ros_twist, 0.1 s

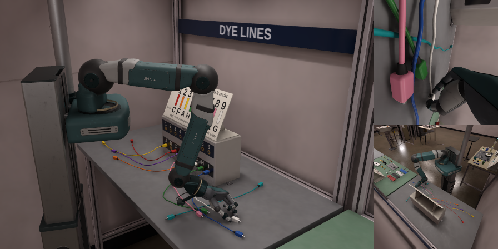R 485 -142 14, 41 -68 -61, 85 53 -3, 8, tips 16 30 124, 16 62 125, 6 43 74. Base. Camera 118 -1139 737, 19 92 -34, 98 -21 -1

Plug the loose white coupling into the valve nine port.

twist: {linear: {x: 0.000, y: 0.000, z: 0.000}, angular: {x: 0.00, y: 0.00, z: 0.00}}
gripper: {position: 0.003}
thumb: {thumb_x: 0.000, thumb_y: 0.000, thumb_z: 0.000}
index: {index_x: 0.000, index_y: -0.011, index_z: 0.000}
middle: {middle_x: 0.000, middle_y: 0.000, middle_z: 0.000}
cmd_vel: {linear: {x: 0.000, y: 0.000}, angular: {z: 0.00}}
